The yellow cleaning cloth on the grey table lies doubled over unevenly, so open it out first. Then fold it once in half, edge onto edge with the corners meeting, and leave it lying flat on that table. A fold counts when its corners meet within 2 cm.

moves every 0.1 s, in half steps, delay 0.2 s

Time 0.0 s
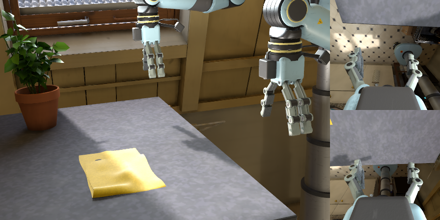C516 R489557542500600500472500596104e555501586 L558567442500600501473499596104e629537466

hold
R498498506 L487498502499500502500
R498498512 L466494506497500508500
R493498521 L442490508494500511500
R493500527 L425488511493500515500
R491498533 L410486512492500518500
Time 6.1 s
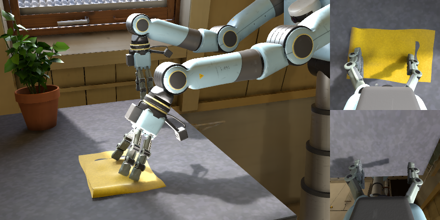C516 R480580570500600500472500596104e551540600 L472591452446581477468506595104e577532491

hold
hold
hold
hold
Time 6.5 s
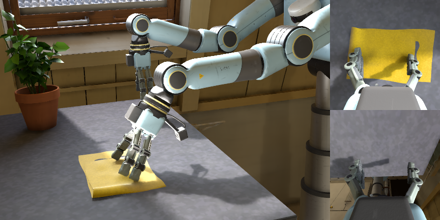C516 R480580570500600500472500596104e551540600 L472590452446581477468506595104e578533492

hold
L500500500
L500502500
L506502506503500492500
L515504518506498487500
L524508529508498484500
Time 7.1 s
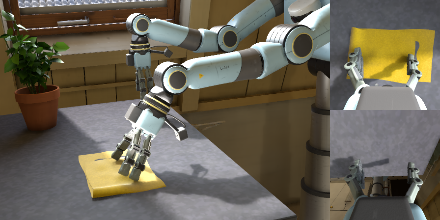C516 R480580570500600500472500596104e551540600 L472591452446581477468506595104e577532492

L530510537508498482500
L534514543509496480500
L538518549510496478500
L542520550510496478500
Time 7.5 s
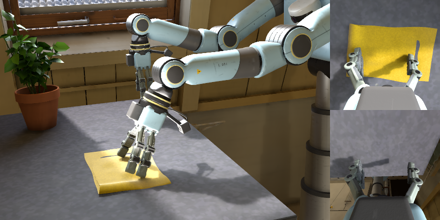C516 R480580570500600500472500596104e551540600 L477591458457588481467504594104e577535494

L544522551510498476500
L545522553510498476500
L547522554510498476500
L546522551511498479500
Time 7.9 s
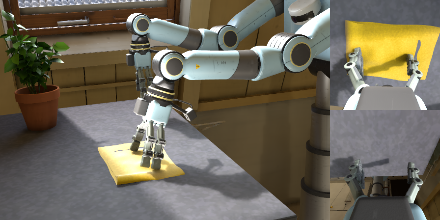C516 R480580570500600500472500596104e551540600 L485592468470594486465503594104e579540498

L541520548511496480500
L535518539510496482500
L530516531510498484500
L521514520508500490500
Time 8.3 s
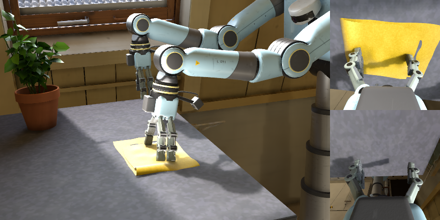C516 R480580570500600500472500596104e551540600 L492592477482598490464503593104e580543501

hold
hold
hold
L502490501
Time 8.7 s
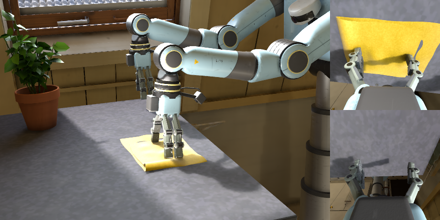C516 R480580570500600500472500596104e551540600 L496593481489599493463502593104e579543503

L501480504503500499490
L494472523502500501490
L487474546501502498460
L480482565501502496460
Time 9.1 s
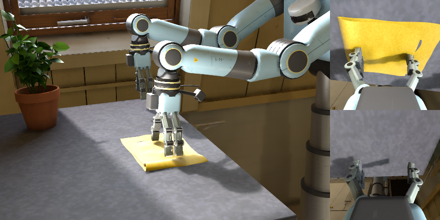C516 R480580570500600500472500596104e551540600 L496590481490599494464502593102e579543503

L477492575502504494460
L479502569501504496460
L484504554499502497468
L492512529501500498500
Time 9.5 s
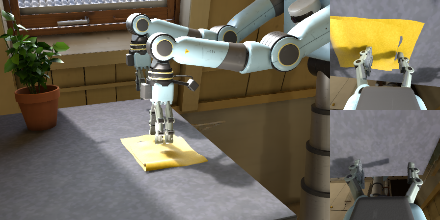C516 R480580570500600500472500596104e551540600 L493587493492600495465502594058e575538509

L498516512
L500512500
hold
hold
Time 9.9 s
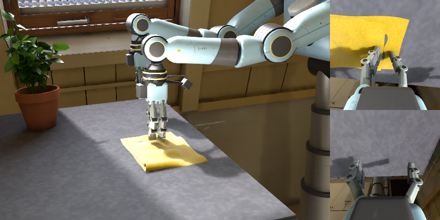C516 R480580570500600500472500596104e551540600 L490590501494600495466502594026e573534512

hold
L501500498
L501504498
L500508500
L500498500
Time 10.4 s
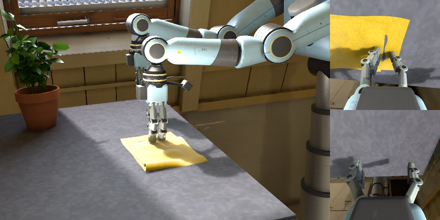C516 R480580570500600500472500596104e551540600 L490590501494600496466502594026e573534512

hold
L500500500
hold
hold
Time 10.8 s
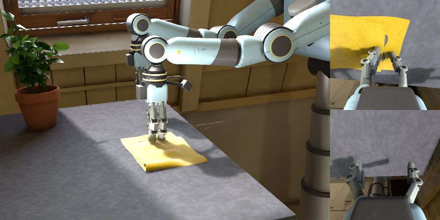C516 R480580570500600500472500596104e551540600 L490590500494600496466502594026e573534512

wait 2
L502502501
L502504501500500500510
L501504498
L502504494498500499518
